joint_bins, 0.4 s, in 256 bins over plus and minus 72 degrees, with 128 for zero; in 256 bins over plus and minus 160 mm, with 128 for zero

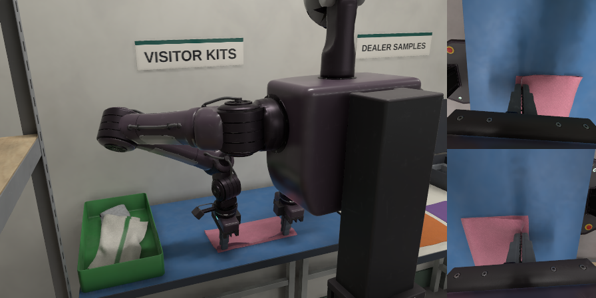R joints 90 10 -123 120 -65 -25 110, 302 -37 20, 17 -1 -98, -98 5 -17, 2. L joints 87 50 -124 132 -59 -35 72, 309 176 20, 17 -1 -98, 98 -4 17, 2. Torso joints 746. Base. Camera -578 525 628, 88 -36 -30, -38 -92 -3

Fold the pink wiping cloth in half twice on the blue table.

127 128 128 128 128 127 128 30 127 129 128 128 129 127 127 39 128 128 128 128
